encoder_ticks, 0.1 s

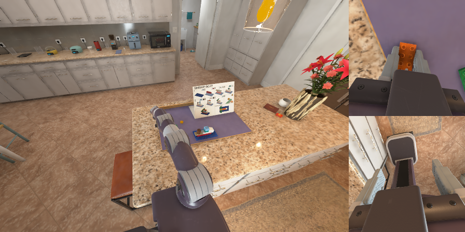R joints -15 1 6 125 0 48 15, 329 -114 1221, 0 0 -100, 0 -100 0, 94. L joints 99 81 11 32 23 40 -55, 21 824 949, 20 36 -91, 87 -50 0, 31. Torso joints 864. Base. Head 76 45. Camera -41 82 1743, 17 69 -71, 97 -24 0
1877,2055,2119,3473,2049,2593,2218,94,3170,2965,2172,2410,2314,2497,1427,31,864,0,0,2048,2913,2557

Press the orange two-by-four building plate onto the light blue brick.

1877,2055,2120,3473,2049,2593,2218,94,3171,2952,2177,2418,2315,2498,1426,1,864,0,0,2048,2913,2557
